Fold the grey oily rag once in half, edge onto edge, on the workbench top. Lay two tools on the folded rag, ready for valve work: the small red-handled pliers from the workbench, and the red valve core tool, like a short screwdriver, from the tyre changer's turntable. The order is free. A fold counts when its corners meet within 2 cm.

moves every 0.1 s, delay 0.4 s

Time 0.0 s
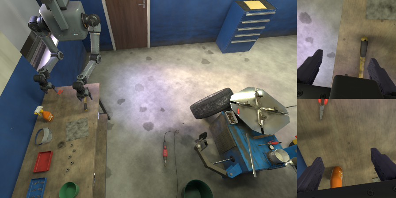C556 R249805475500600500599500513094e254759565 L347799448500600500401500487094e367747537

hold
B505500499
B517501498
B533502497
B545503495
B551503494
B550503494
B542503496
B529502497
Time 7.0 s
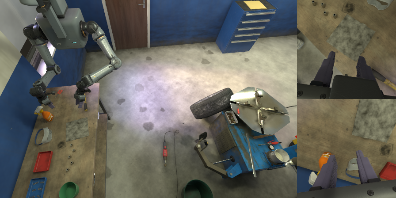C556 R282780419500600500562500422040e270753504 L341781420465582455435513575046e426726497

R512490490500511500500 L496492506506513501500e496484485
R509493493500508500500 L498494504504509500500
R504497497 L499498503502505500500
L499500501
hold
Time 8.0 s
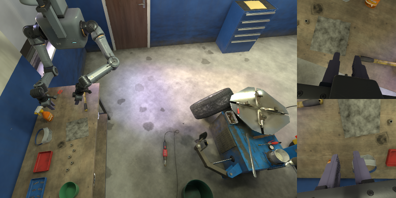C556 R293772410500600500532501405028e272747492 L337775424450585483469500595028e424717487

R500516500e500517500 L500516500e500516500
R500521500e500520501 L500521500e500520500
R500524500e499522501 L500525500e499522501
R500525500e499521502 L500525500e499522501
R500522500e500520501 L500522500e499521500
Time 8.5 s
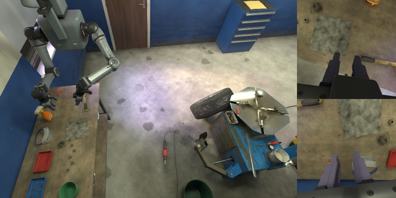C556 R293777410500600500532500405028e272752493 L338780425450585483469500595028e424722487

R500519500e500520501 L500519500e500520500
R500519499e500520500 L500519500e500520500
R500521499e500521500 L500521500e500520500
R500521500e500521501 L500522500e500521500
R500520500e500521501 L500520500e500520500
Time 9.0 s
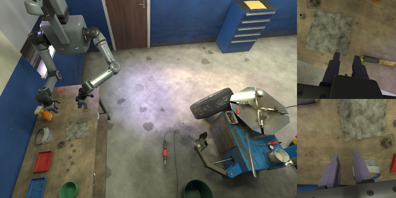C556 R293789410500600500532501405028e272763493 L338792424450585483469500595028e424734488

R500520500e500521501 L500520500e500520500
R500519500e500521500 L500519500e500520500
R500520500e500521501 L500520500e500521500
R500521500e500521501 L500521500e500521500
R500520500e500521500 L500520500e500520500
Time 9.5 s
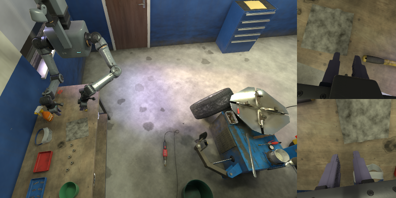C556 R293801410500600500532500405028e272775493 L337804424450585483469500595028e424745488

R500521500e500521501 L500521500e500521500
R500521500e499521501 L500521500e500521500
R500521500e500521501 L500520500e500520500
R500521500e500521500 L500520500e500520500
R500520500e500521500 L500520500e500521500
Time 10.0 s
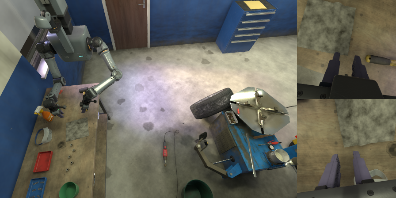C556 R293812410500600500532500405028e272786493 L338815424450585483469500595028e424757488

R500520500e500521500 L500521500e500521500
R500520500e500521500 L500521500e500521500
R500519500e500521500 L500519500e500520499
R500516500e500520499 L500516500e500519499
R500512500e501517499 L500512500e500516499
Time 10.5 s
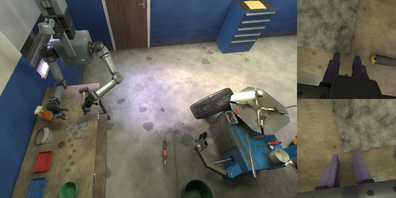C556 R293823410500600500532501405028e272796493 L338826424450585483469500595028e424766488

R500508500e500510500 L500507500e500509499
L500503500
hold
hold
R500501500
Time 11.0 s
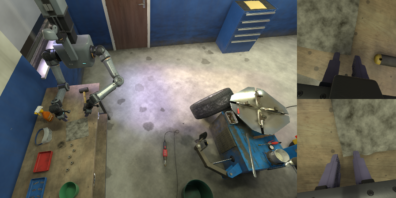C556 R293831410500600500532500405028e272806493 L337834425450585483469500595028e424777487

hold
R499503500 L498503499
R497516501499501500500 L489513498
R494530503499502500500 L479524497501501500500
R492538504500502499500 L473530496501502500500
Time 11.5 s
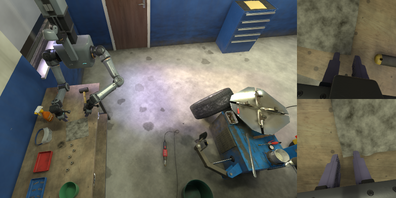C556 R293832410500600500532501405028e272807492 L337835425450585483469500595028e424777487

R493538502 L473530495
R496530501499501500500 L480525496
R498523501 L487519497
R500519500500500500500 L490516497
R500516500 L491514497
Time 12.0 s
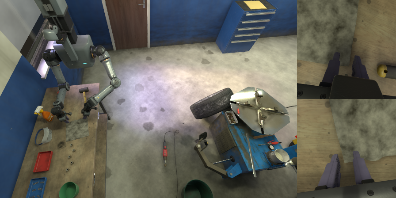C556 R290847411501600500529500404028e270810497 L327847423450585485471499596028e414782484

R500509500 L495509498
hold
R500506502
hold
R499505502501500500490 L500506503501501500490
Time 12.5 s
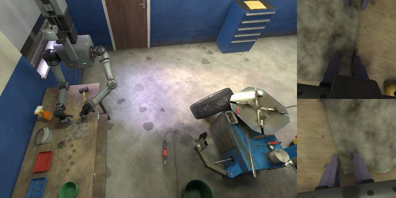C556 R290855411500600499529499404028e269811499 L321854421450585485470500596027e408784484

R499503502501500500490 L501503503501501500490
R500501501501500500490 L501501502501500500490
R500501500 L501501501501500500490
R500501499 L500501500501500500491
R500501499500500500490 L501501499
R501501499500500500491 L501501499501500500494
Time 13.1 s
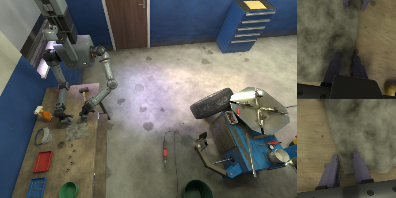C556 R290855411501600499529499404028e269811499 L321854420450585484471500596018e408784484

R501501498500500500491 L501501499
R501501498500500501493 L501501498
hold
hold
hold
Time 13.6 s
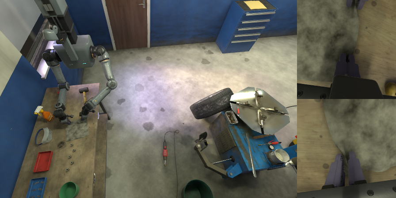C556 R290855410501600499529499404008e269811498 L321853420450585485471499596004e407784483

R502490495 L503490495
R503477490500500500490 L505478489
R505469482499500499500 L506469482498500500500
R506467478497500499500 L506467478496500499500
R508469473492500498500 L508469473492500497500
R510473468487500496500 L510474467487500496500
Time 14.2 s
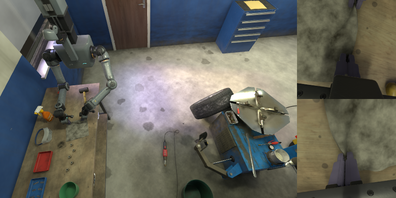C556 R291854409500600499529499404005e269810497 L322852419450585486471499596004e407783482

R511483465484500495500 L511484465484500495500
R511494464483500495500 L511495465484500495500
R510506466483500495500 L510506467484500495500
R509514468484500495500 L509515469484500495500
R507518474486500496500 L508519475486500496500
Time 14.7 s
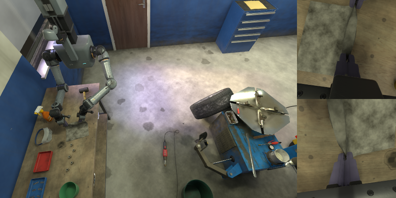C556 R295836394505599485528484405004e272804487 L327835403454584472471516594004e409774477

R506518480489500497500e496503503 L506519480489500497500
R505519485491500497500 L504519485492500498500e495505501
R503520487493500498500 L503520488494500499500e494504500
R503520489495500499500 L504520489495499499500
R503517491496500499500 L503518491496499499500
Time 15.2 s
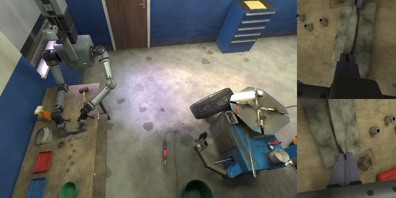C556 R300841377512590459526457413004e272804487 L332840387461577450474543587004e408776478

R502509495 L501510495
R500503498
hold
hold
hold
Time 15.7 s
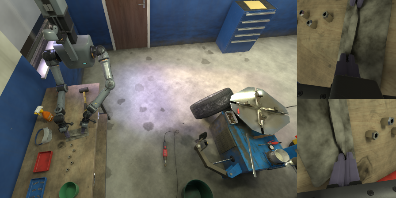C556 R302850371515586451525448418004e272803486 L334849381463573443475551582004e404778478

R500501501499500500500
R500501500499500500522 L500500500500500500522
R500500500 L500500500
R500499499
L500499499
hold
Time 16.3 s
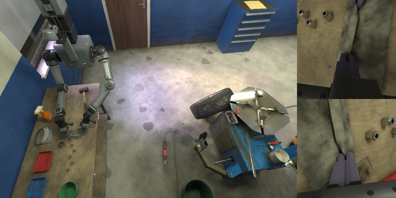C556 R302851371515585450525448418004e272803486 L334850380463573442475552582004e404779478

hold
R500500500
R501499499 L500500499
R501498497 L501499497
R501498496 L501498496
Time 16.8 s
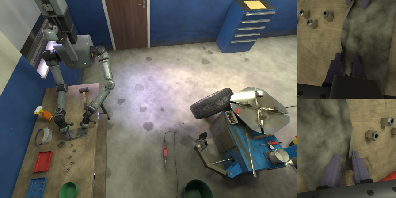C556 R302851370515585449524447419026e272803486 L334850380463573442475552582026e404778478

R501498496 L501497496
R500492502 L504493502
R499484509 L509487510
R499478515 L514483516
R499474517 L515479519
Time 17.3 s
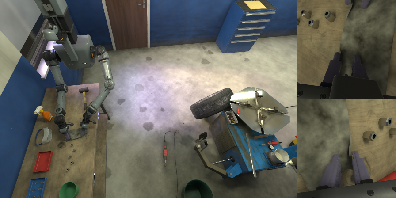C556 R303850369515585449524447419026e272802485 L334849379463573442475552582026e403778477

R498471518 L515477520
R498470518 L516476519
R498475516 L514479516
R499481512 L510484513
R499489507 L505491507
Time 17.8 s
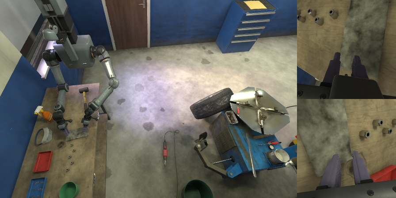C556 R302837377515585449524447419026e272806491 L341839387463573442475552582026e418776482

L502497502
hold
hold
hold
B500502506
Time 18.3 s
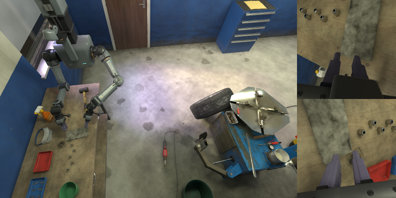C556 R301829382515585449524447419026e271808494 L346832393463573442475552582026e425774486

B501506518
B501512534
B501517549
B501521560
B502523566
B503524567
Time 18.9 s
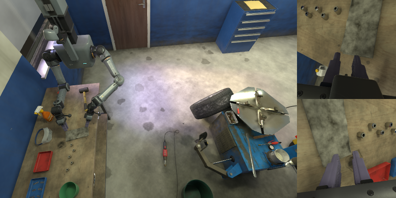C556 R308829381517585450528447420026e277808491 L352832394465573441472552581026e431774492

B503523565
B502521559
B502517549
B501512534
B501506518
